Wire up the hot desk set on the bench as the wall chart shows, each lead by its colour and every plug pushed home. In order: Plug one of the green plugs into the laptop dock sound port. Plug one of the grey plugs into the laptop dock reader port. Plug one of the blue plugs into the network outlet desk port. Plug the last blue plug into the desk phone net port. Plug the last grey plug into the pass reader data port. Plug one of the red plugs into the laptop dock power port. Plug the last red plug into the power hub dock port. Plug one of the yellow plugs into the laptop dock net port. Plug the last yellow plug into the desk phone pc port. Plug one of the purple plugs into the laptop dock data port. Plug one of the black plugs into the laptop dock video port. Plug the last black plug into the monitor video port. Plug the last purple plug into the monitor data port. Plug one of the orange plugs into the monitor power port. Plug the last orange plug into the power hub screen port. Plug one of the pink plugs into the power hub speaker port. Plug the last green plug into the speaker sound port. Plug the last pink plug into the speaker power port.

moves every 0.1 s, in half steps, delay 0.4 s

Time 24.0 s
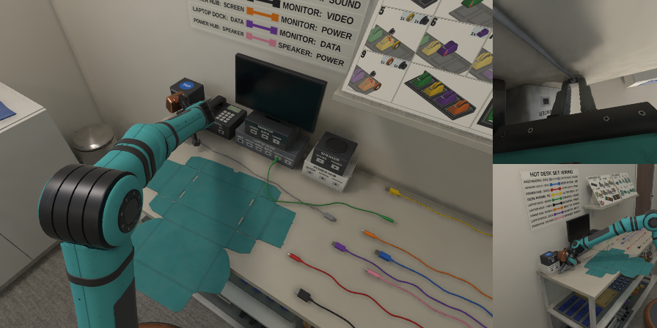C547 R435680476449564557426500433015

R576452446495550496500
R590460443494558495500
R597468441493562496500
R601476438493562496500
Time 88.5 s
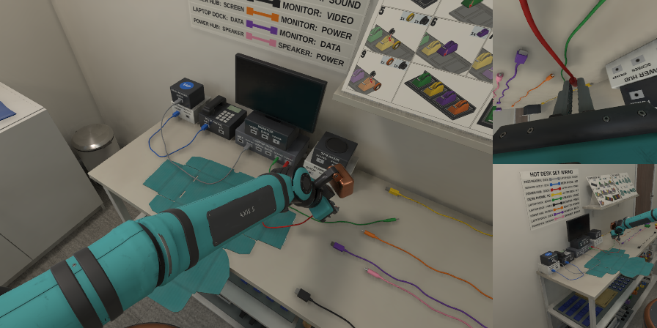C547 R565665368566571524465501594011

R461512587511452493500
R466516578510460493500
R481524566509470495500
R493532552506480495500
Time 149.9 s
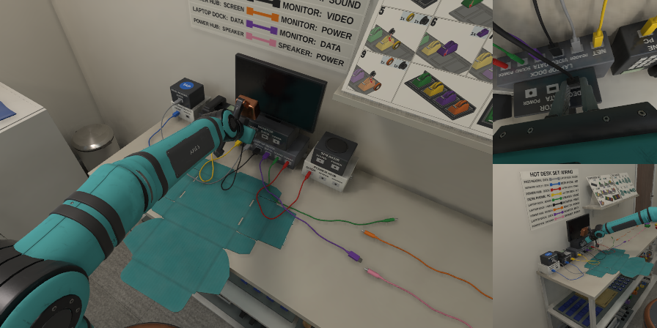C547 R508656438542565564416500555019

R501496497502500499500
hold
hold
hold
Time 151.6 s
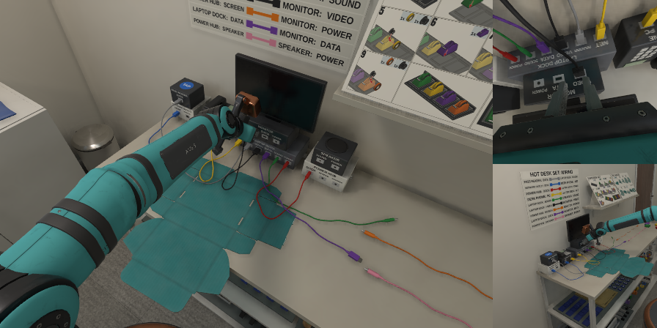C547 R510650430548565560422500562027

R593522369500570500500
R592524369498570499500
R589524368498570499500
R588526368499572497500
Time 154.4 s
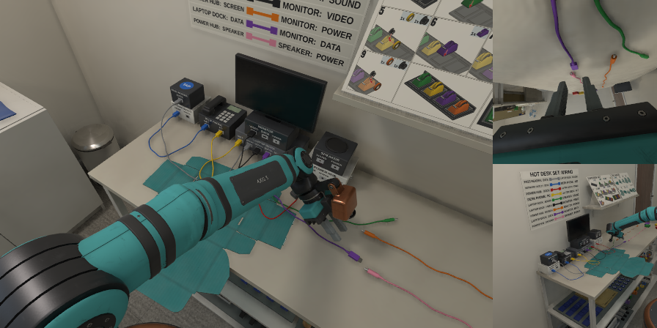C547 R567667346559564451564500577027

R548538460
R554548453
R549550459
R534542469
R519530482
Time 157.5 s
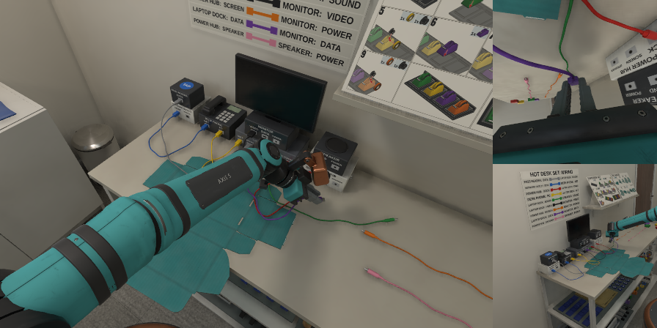C547 R552659377575566504494501600015

R398460626503430499500
R397460629504430497500
R401468624506434499500
R411482616506438499500
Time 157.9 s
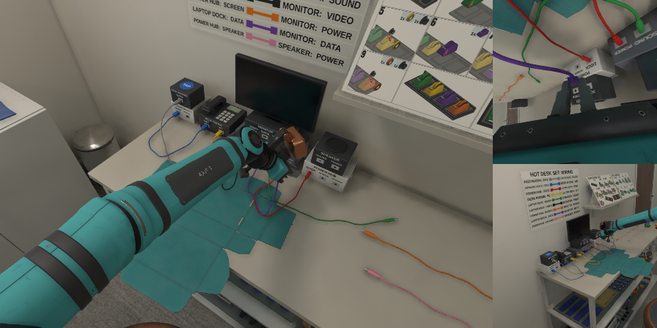C547 R539654395569566528461501592015

R439510591506454500500
R469538564503470500500
R493548538
R502546520
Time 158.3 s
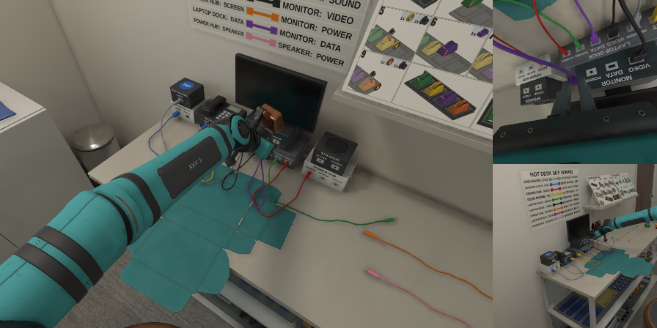C547 R523648415555565552430501572015

R503528508
hold
hold
hold
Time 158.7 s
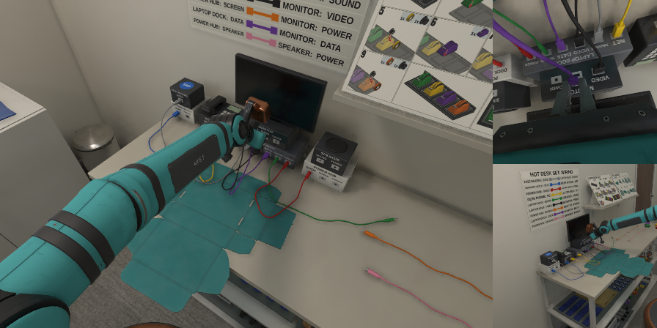C547 R515653428542564564417500555015

hold
R501498502
R505498504
R507498507
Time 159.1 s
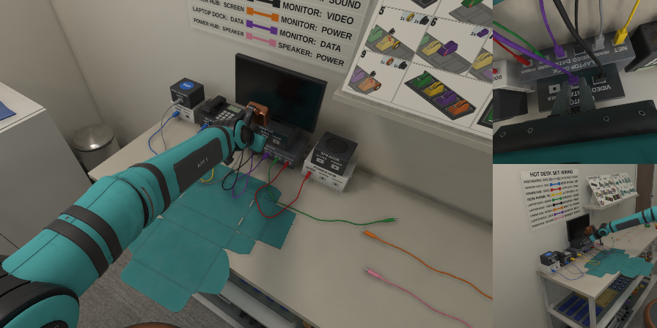C547 R516656429542564564417500555015

R508498509502500499500
R508498509
R507496510
R508496509
R508496512
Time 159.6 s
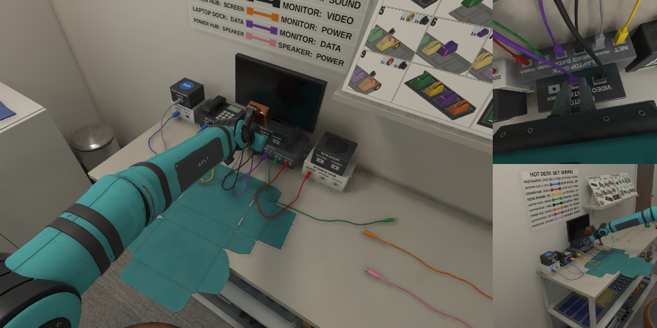C547 R516656430542564564417500555015

R509496513
R509496513
R509496513
R509496511
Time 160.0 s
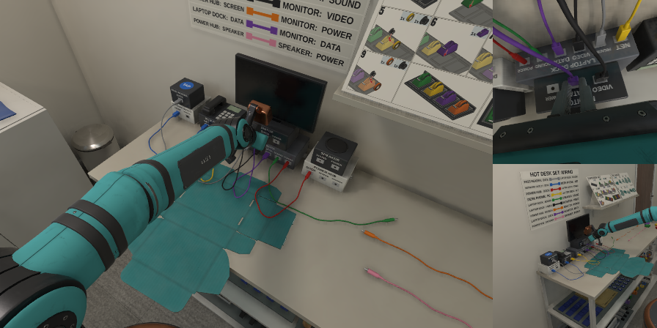C547 R517656431542564564417500555015

R509498511
R499498498500500500500
R499498498502500499500
hold
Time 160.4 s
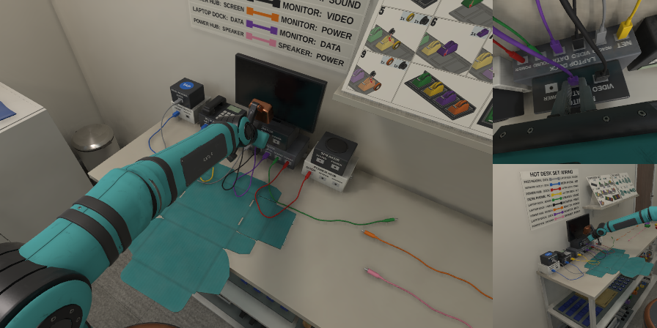C547 R518656433542565563417500555015

hold
R500498500502500499500
hold
R500498500502500499515
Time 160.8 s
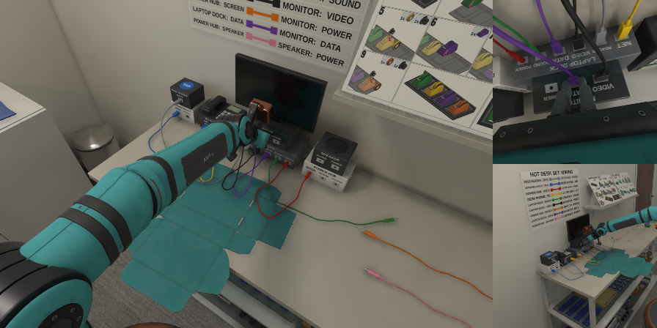C547 R518656433542565563417500555015

R500498500502500499508
hold
hold
R501496497
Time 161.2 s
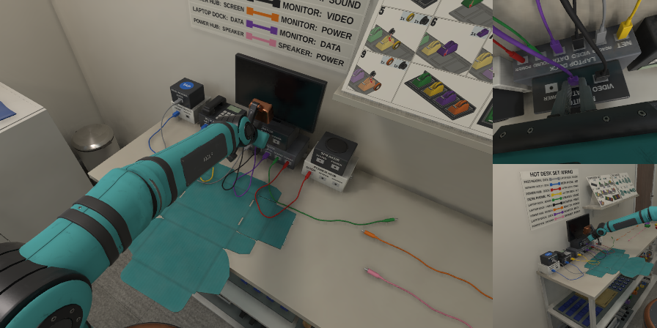C547 R518656433542565564417500555015

R496486491
R491468482
R495454467500496500500
R508452451498488501500
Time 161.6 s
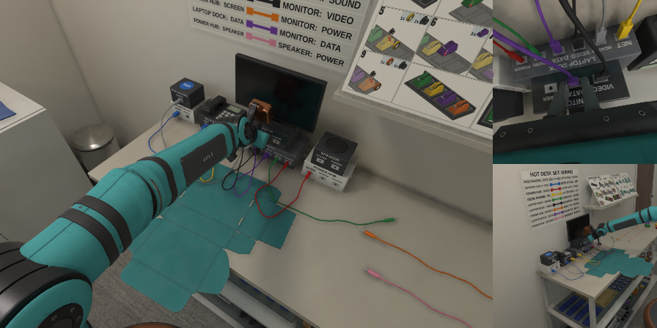C547 R518656433542564564417500555023

R531464441497480502500
R548484438495474503500
R561498438495470503500
R571506434495466503500
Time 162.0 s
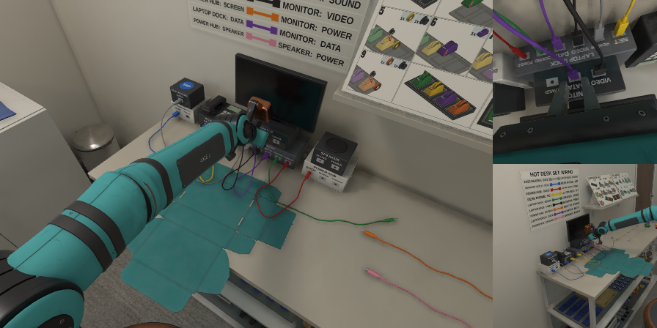C547 R518651429541564565416500554023

R577510431496462502500
R586512423496458502500
R594514415496452501500
R607516406498446501500
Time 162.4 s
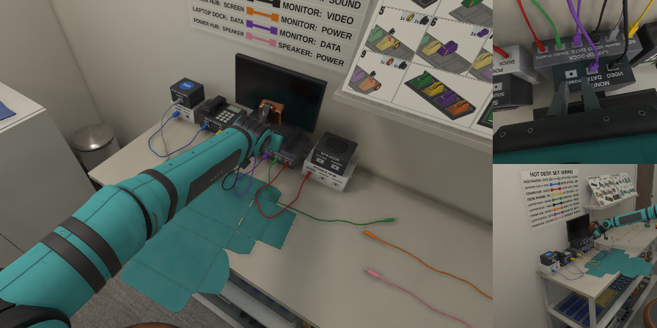C547 R525650421531567567409500542023

R615520396500440500500
R622522391500438500500
R621526388502436500500
R623526387502436500500
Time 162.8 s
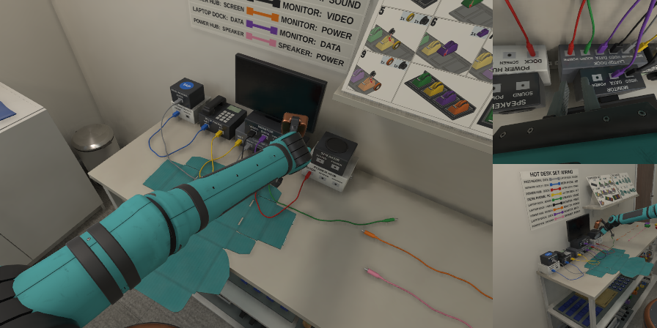C547 R539652408514569571402500520023

R621530387502436500500
R623530386502436500500
R621532386504434501500
R620530385503434503500
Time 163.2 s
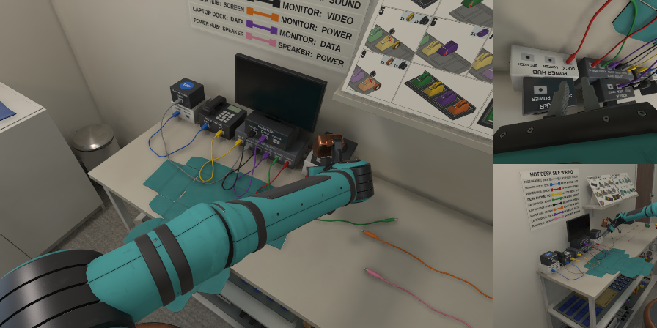C547 R558656391490568572401500486023

R621530383503434504500
R616528385502438504500
R608528393502442504500
R591526407502450504500
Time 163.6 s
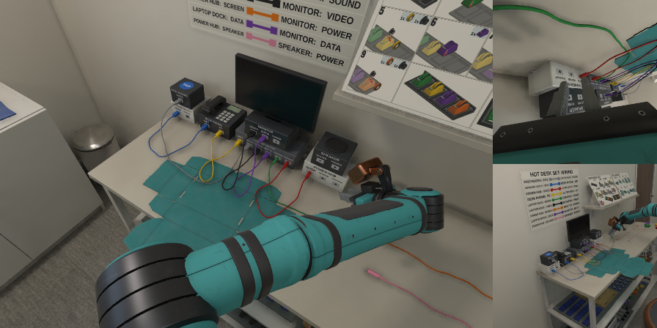C547 R580661371462566565414501449023

R573520426500460503500
R550514447500470503500
R525508471
hold
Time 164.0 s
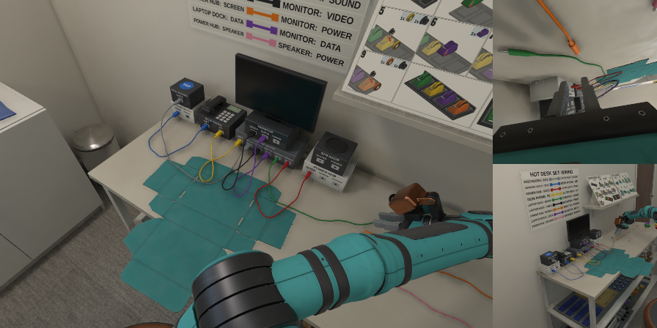C547 R597665355444564552433501426023

R501500497
hold
hold
hold
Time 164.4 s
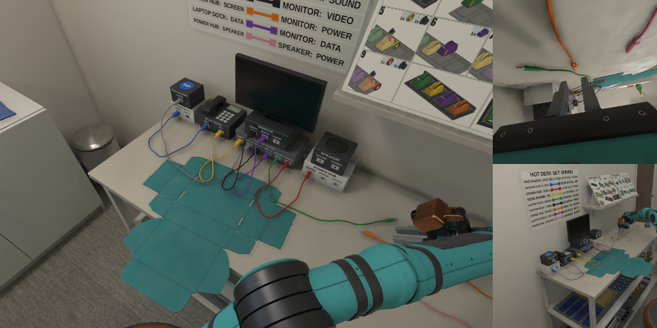C547 R605668347435563543445501416023

hold
R497496502
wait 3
R480508510
R464520521
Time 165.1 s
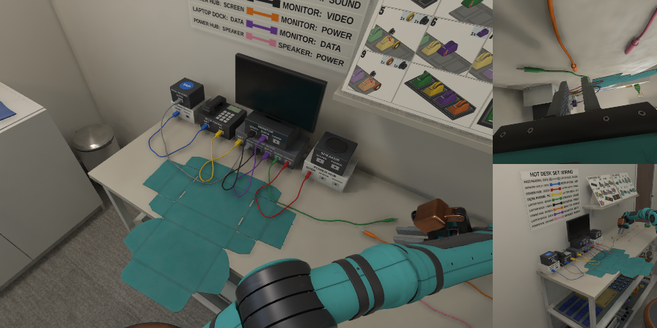C547 R605668347435563542446500416023

R444534534
R437542539499500498500
R444544534
R459542524
R475530514
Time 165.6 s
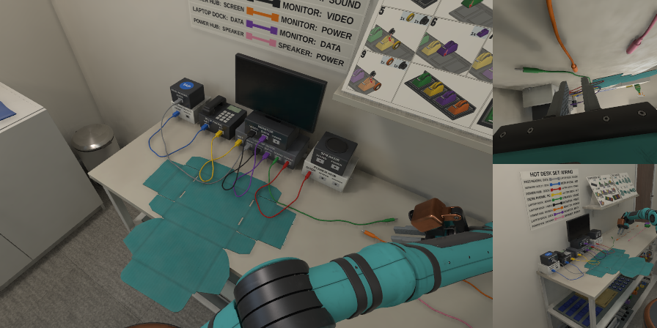C547 R603669348435563543445500416023

R485522507
hold
hold
hold
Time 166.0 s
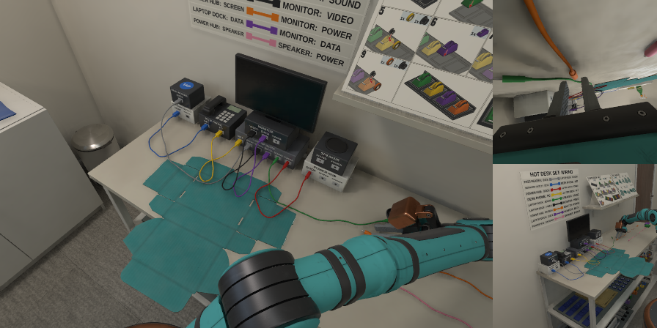C547 R595676354435563542445500416023

hold
R498498501500500500477
hold
hold
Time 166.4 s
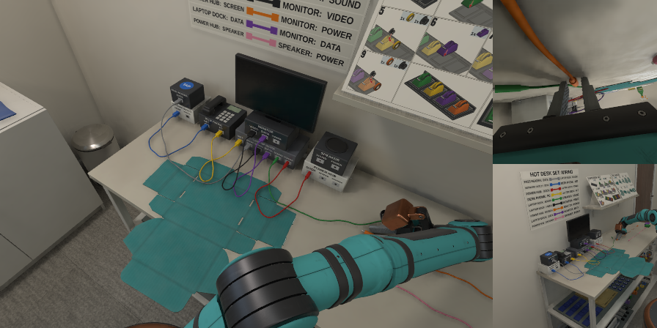C547 R593679355435563542445500416023

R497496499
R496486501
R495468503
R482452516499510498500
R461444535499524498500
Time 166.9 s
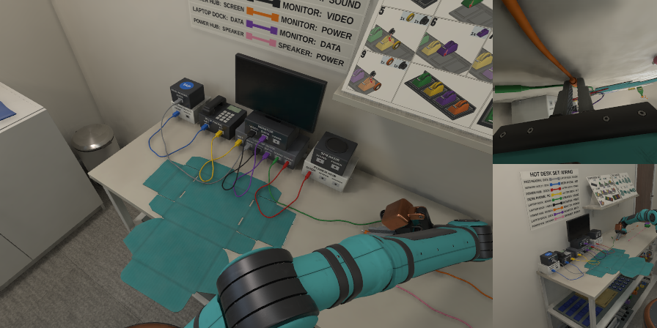C547 R593680355435563542445500416010

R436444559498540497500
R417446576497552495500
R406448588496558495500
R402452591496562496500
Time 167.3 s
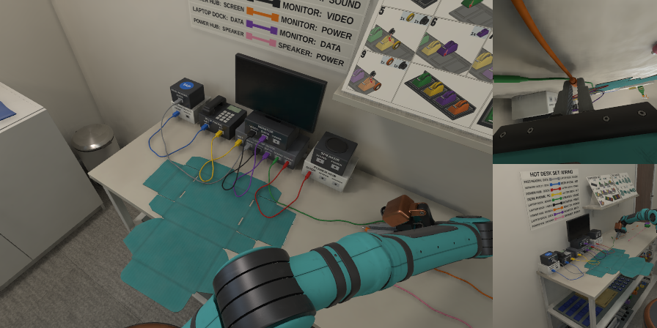C547 R592675356436564543444500417010

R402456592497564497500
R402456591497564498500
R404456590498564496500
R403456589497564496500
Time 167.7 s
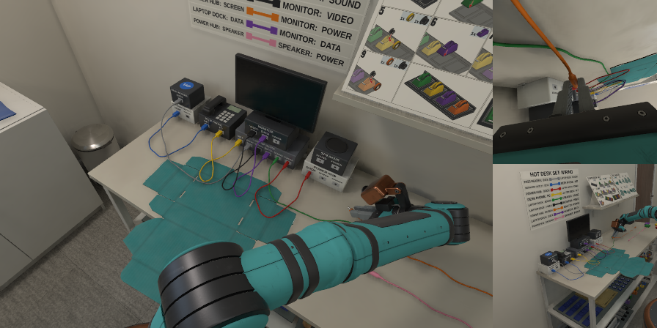C547 R580667368451566557424499435011

R402458589499566497500
R401458588501566498500
R399458586500566498500
R398458586502564498500
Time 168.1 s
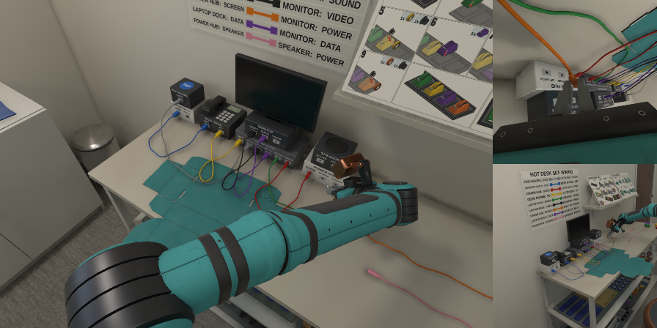C547 R565661383474568569406499465011

R403460582504562498500
R408464577504558498500
R415466570506554497500
R422470565507548496500
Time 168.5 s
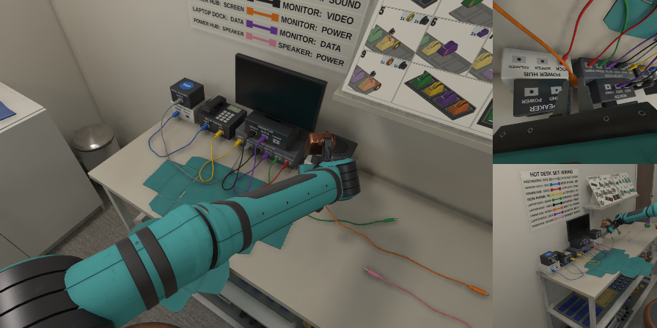C547 R547654398504569572400500505011

R430474559508542498500
R440482555507536497500
R449496552507532497500
R466520544505524497500
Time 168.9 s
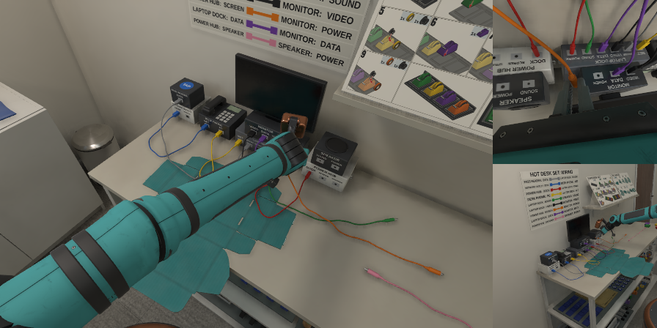C547 R535650409524568569405500533011

R483542535
R499548524503508501500
R504544514
R504526507
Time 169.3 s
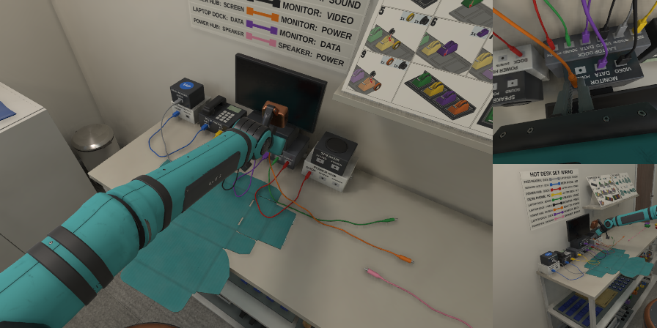C547 R525648419540565565415501552011

hold
hold
hold
hold
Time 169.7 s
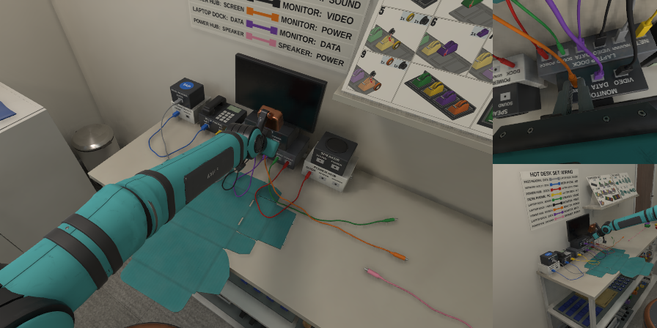C547 R525655422542564564417500555011

hold
R501498497
R502498496
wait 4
R501498502
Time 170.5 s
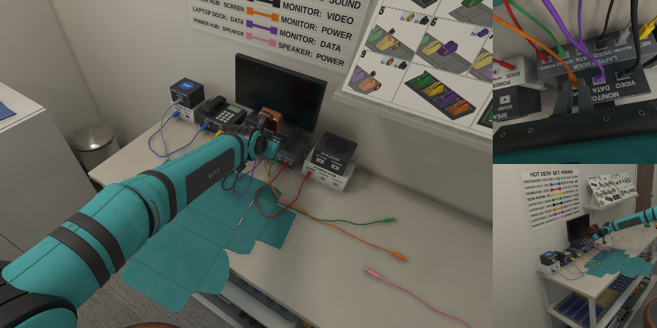C547 R525656423542564564417500555011

R503498505
R506498508
R506498508499500498500
R506496508
R506496508
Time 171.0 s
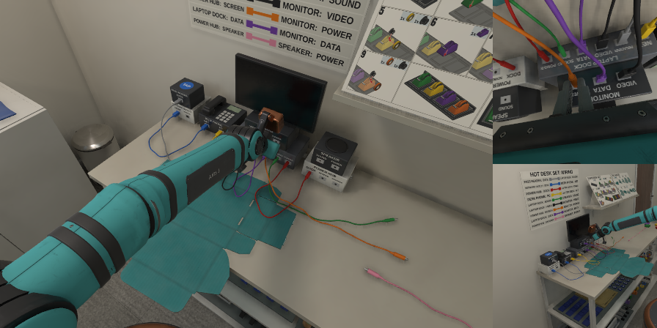C547 R525656423542564564417500555011

R506498508
R506498508
R507498510
R509498511
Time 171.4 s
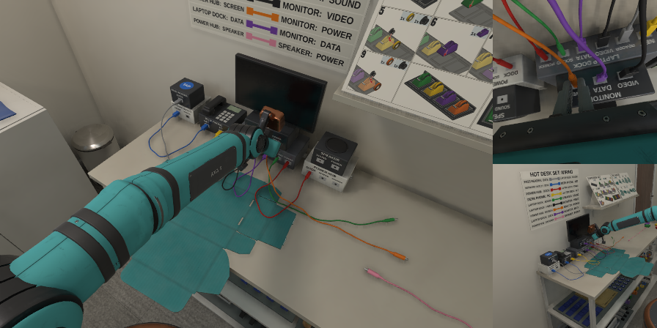C547 R526656424543564564417500555011

R512496514
R499498498500500500500
R499494496503500498500
hold
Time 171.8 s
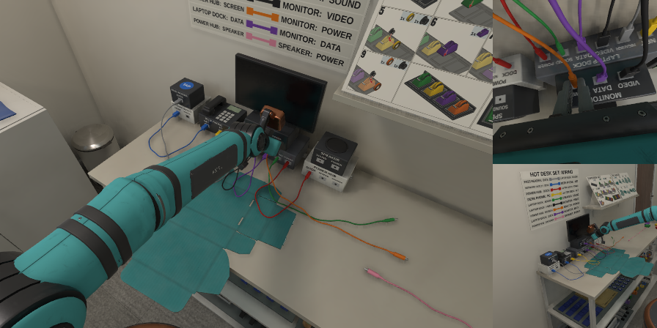C547 R526657425542565563417501555011

hold
hold
R499496498
hold
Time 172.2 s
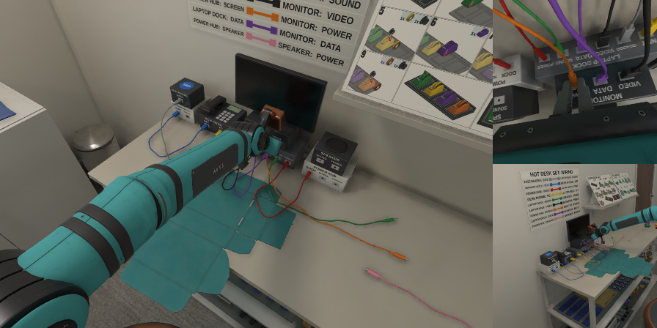C547 R527657425542565563417501555011

R497496495
R494496492503500501500
R491496487
R493496486
R495496489
hold
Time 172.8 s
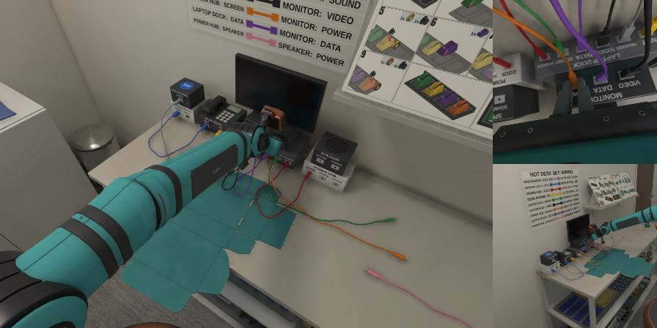C547 R527656425543564564417501555011

R498496497
hold
hold
hold
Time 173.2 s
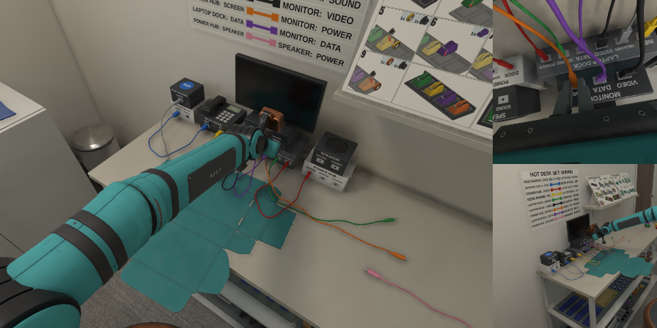C547 R526656423542564564417500555011

R499498498495500503500
R499500498490500507500
R499502498483500511500
R499504498478500514500
R500504500472500519500
R502502499467500522500
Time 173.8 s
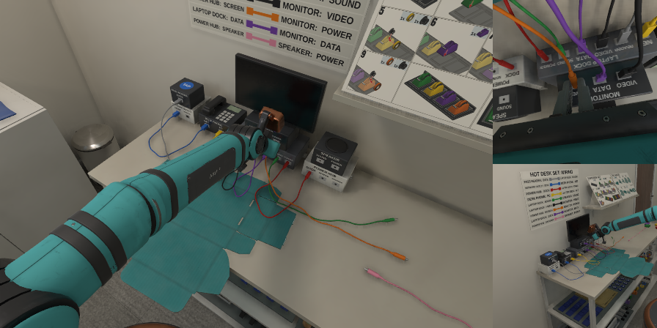C547 R525656423542565564417500555011

R503500501468500521500
R503498501472500519500
R500496500480500513500
R499496498485500510500
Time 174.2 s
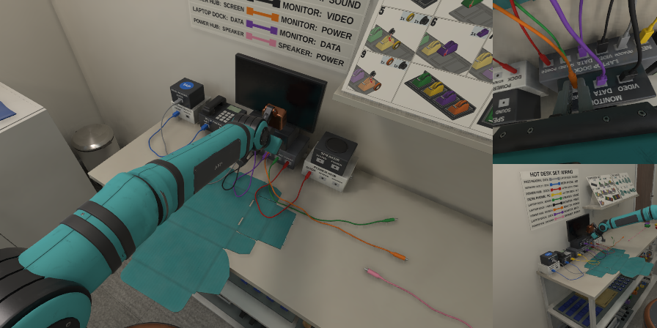C547 R525657423536575555417500555011

R499498498
hold
hold
hold
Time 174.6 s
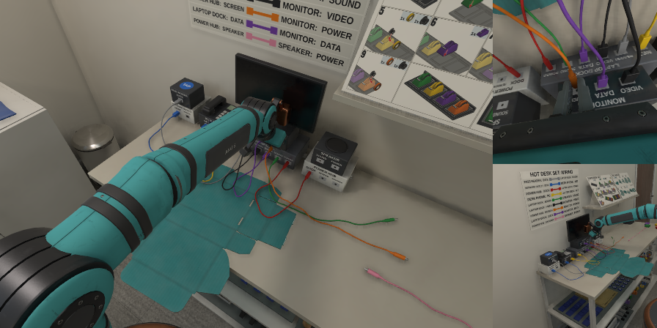C547 R526657424528586543417500555011

R500496500
R502496503
R504496507
R506498508
R507498507
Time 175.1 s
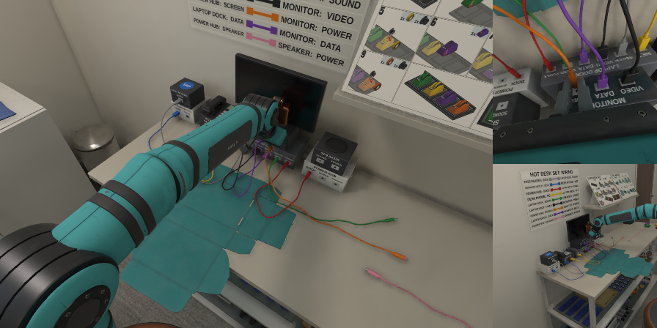C547 R526657424527587540417500555011

R507496507
R506496506
R503496505
hold
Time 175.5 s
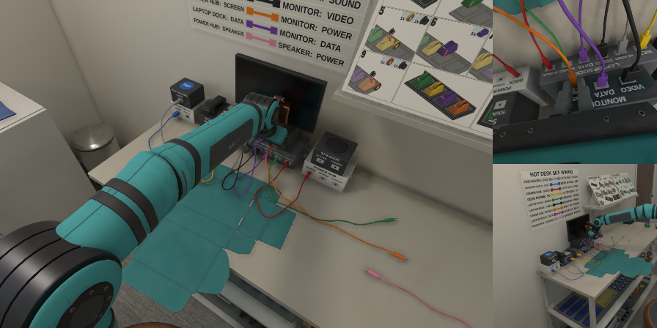C547 R527657425527587540417500555011

hold
hold
R501496502507498496500
R500494500512498492500
